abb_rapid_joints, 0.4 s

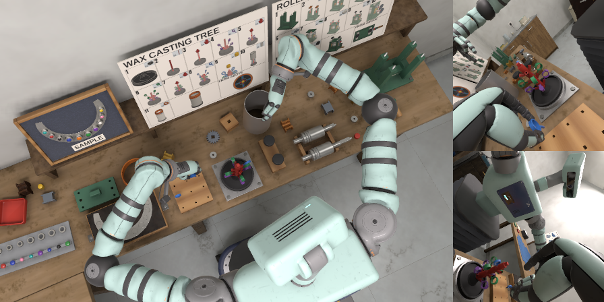R joints 95 56 -73 69 -60 117 32, 500 -123 234, -14 48 -87, -75 52 41, 18, tips 13 19 105, 13 61 106, 5 37 62. L joints 56 64 -36 114 125 -82 -8, 442 146 112, -3 -6 -100, -7 100 -5, 8, tips 13 -25 105, 13 -55 105, 5 -37 60. Torso joints 198. Base. Camera 139 158 1337, 26 -11 -96, -40 -92 0
T_ROB_R: MoveAbsJ [95.5,56.0,-73.3,69.2,-60.1,117.4,31.7], vmax, fine, tool0;
T_ROB_R: g_MoveTo 17.5;
T_ROB_R: Set_thumb [12.8,18.5,104.5];
T_ROB_R: Set_index [12.6,60.6,105.7];
T_ROB_R: Set_middle [5.1,36.7,61.9];
T_ROB_L: MoveAbsJ [56.5,64.1,-36.4,114.3,125.5,-82.2,-8.0], vmax, fine, tool0;
T_ROB_L: g_MoveTo 8.1;
T_ROB_L: Set_thumb [12.8,-24.9,104.7];
T_ROB_L: Set_index [12.6,-54.5,105.4];
T_ROB_L: Set_middle [5.4,-36.6,59.7];
Set_torso [197.9];
Set_base [0.0,0.0,0.0];

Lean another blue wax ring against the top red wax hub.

T_ROB_R: MoveAbsJ [95.6,56.0,-73.2,69.1,-60.1,117.5,31.8], vmax, fine, tool0;
T_ROB_R: g_MoveTo 17.7;
T_ROB_R: Set_thumb [13.0,18.7,104.5];
T_ROB_R: Set_index [12.5,60.4,105.7];
T_ROB_R: Set_middle [5.0,37.0,61.3];
T_ROB_L: MoveAbsJ [47.1,58.4,-26.4,122.7,122.3,-64.3,-6.9], vmax, fine, tool0;
T_ROB_L: g_MoveTo 0.0;
T_ROB_L: Set_thumb [12.8,-27.7,104.1];
T_ROB_L: Set_index [12.9,-52.7,105.1];
T_ROB_L: Set_middle [5.5,-36.5,60.0];
